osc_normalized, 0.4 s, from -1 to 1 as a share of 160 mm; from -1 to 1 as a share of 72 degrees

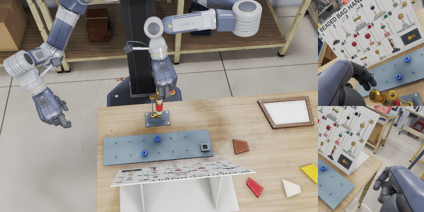R 528 -270 203, -9 33 -94, 97 26 0, 28, tips 16 17 107, 16 76 108, 6 44 74, -10 40 66, -22 39 59. L 442 55 198, -1 -2 -100, -97 -25 1, 36, tips 15 -21 124, 24 -72 125, 6 -72 126, -10 -40 66, -21 -39 60. Base. Camera 1102 -10 1101, -55 5 -83, 9 100 0

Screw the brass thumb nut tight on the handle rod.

[0.000, -0.008, -0.002, 0.000, 0.000, 0.000, 0.43, 0.000, 0.000, 0.000, 0.000, 0.000, 0.000, 0.000, 0.000, 0.000, 0.000, 0.000, 0.000, 0.000, 0.000, 0.000, 0.000, -0.007, 0.006, 0.008, 0.002, 0.385, 0.25, 0.000, 0.000, 0.000, 0.000, 0.000, 0.000, 0.000, 0.000, 0.000, 0.000, 0.000, 0.000, 0.000, 0.000, 0.000, 0.000, 0.000, 0.000]
